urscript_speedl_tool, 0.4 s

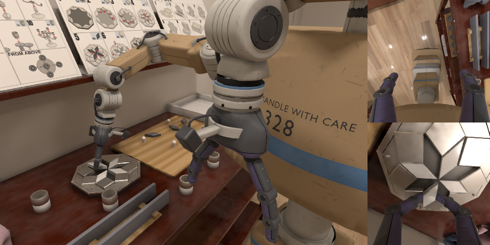R -294 468 715, -25 97 -4, 18 0 -98, 24, tips 0 -19 146, 0 22 146. L 66 244 279, 0 100 0, -64 0 77, 126, tips 0 75 146, 0 -74 147. Base. Camera 1276, 0 40 92, 100 -1 0

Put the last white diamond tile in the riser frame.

speedl(in_tool([0.001, 0.000, 0.003, 0.00, 0.00, 0.00]), a=5) # right
rq_move(236) # right
set_thumb([0.000, -0.012, 0.004]) # right
set_index([0.000, 0.017, 0.007]) # right
speedl(in_tool([0.000, 0.000, 0.000, 0.00, 0.00, 0.00]), a=5) # left
rq_move(0) # left
set_thumb([0.000, 0.000, 0.000]) # left
set_index([0.000, 0.000, 0.000]) # left
set_base([0.000, 0.000, 0.000])
